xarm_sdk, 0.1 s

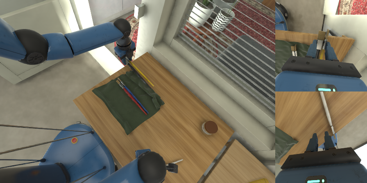R 334 -261 65, 0 0 -100, -57 -82 0, 25. L 610 174 60, 14 -1 -99, 99 0 14, 30. Base. Camera 293 -200 679, 35 27 -90, 76 -65 9
right.set_servo_cartesian([333.6, -261.0, 65.3, -179.8, 0.1, -34.5])
right.set_gripper_position(231)
left.set_servo_cartesian([610.3, 173.6, 59.6, 171.9, 0.4, 89.8])
left.set_gripper_position(275)
base.move(0.0, 0.0, 0.0)

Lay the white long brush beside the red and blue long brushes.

right.set_servo_cartesian([320.3, -279.8, 62.0, -179.8, 0.1, -31.5])
right.set_gripper_position(258)
left.set_servo_cartesian([610.4, 173.6, 59.6, 171.9, 0.4, 89.8])
left.set_gripper_position(189)
